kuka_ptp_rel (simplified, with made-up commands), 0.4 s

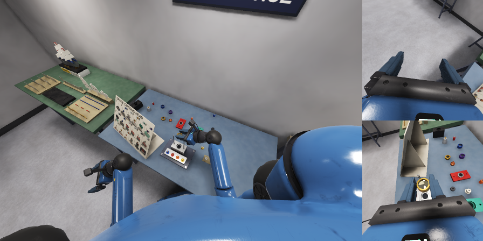R joints 4 -14 129 42 -76 134, 459 -97 1011, 57 61 -55, 73 -68 0, 34. L joints -8 -16 130 -59 -109 -106, 320 365 1001, 0 82 -57, 100 0 0, 94. Torso joints 729. Base. Camera 102 -17 1646, 58 -14 -80, -24 -97 0

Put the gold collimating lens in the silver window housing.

R: PTP_REL {A1 -1.36, A2 -3.27, A3 -10.39, A4 2.87, A5 10.56, A6 -9.30}
R: GRIP(0.0)
L: PTP_REL {A1 0.15, A2 -0.08, A3 0.04, A4 0.09, A5 0.14, A6 0.00}
